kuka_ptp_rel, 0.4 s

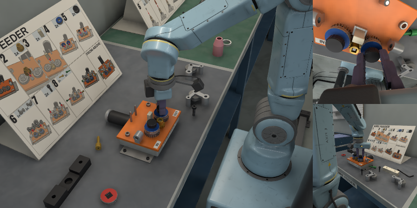R joints -7 -2 22 123 -18 68 -24, 343 157 85, 0 0 -100, 55 -83 0, 24. Torso joints 356. Camera 63 773 698, 33 -68 -66, -91 -41 -3

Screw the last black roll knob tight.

PTP_REL {A1 0.32, A2 1.16, A3 0.39, A4 -1.17, A5 -0.71, A6 0.04, A7 42.28}
GRIP(15.5)
